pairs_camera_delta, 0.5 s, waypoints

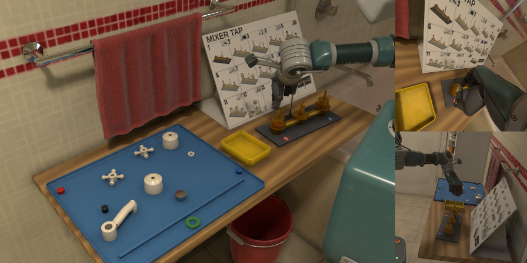R 220 -75 1107, -4 82 58, 13 -57 81, 6, tips 18 31 107, 18 60 108, 6 45 64, -10 42 58, -21 41 52. Base. Camera 698, 1 -82 -57

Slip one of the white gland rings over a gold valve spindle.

position x=+26 y=-4 z=+38 rotation rx=+0.2 ry=+0.0 rz=+0.0 grip=-6 thumb thumb_x=-1 thumb_y=+2 thumb_z=-2 index index_x=+2 index_y=-5 index_z=-3 middle middle_x=+0 middle_y=+0 middle_z=+0 ring ring_x=+0 ring_y=-1 ring_z=+1 little little_x=+0 little_y=+0 little_z=+0 | base forward=+0 left=+0 turn_left=+0.0
